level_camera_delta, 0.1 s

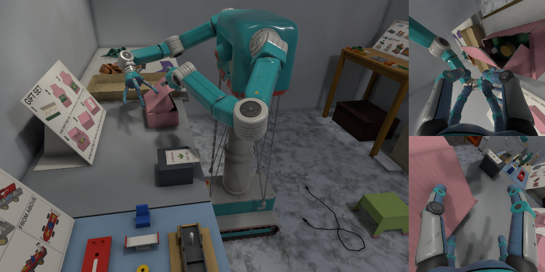R -267 482 1066, 43 54 -73, -90 22 -37, 126, tips 0 -73 123, 73 0 123, 0 73 123, -73 0 123. L -124 387 1030, -32 41 85, 41 87 -26, 32, tips 0 22 123, 24 0 123, 0 -24 123, -24 0 124. Base. Camera 1365, 1 54 84, 100 -3 0

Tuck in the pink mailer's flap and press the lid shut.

R500499500500501499500t500500500i500500500m500500500 L520473532478514490479t500488500i488500500m500512500r513500500 B500500500
